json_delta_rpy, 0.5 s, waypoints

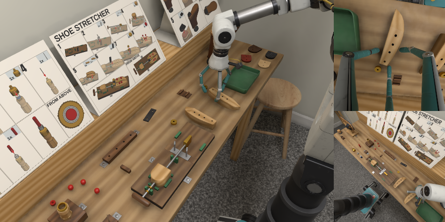R 421 -374 29, 0 0 -100, 46 89 0, 69, tips 0 -41 199, 36 20 199, -35 20 199. Base. Camera 125 551 835, 36 -62 -69, -87 -50 0

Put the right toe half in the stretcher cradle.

{"arm": {"position": {"x": -0.1, "y": -0.1, "z": 0.1}, "grip": 0.20, "thumb": {"thumb_x": 0.0, "thumb_y": 20.4, "thumb_z": 0.2}, "index": {"index_x": -9.0, "index_y": -5.0, "index_z": 0.0}, "middle": {"middle_x": 8.0, "middle_y": -5.0, "middle_z": 0.0}}}
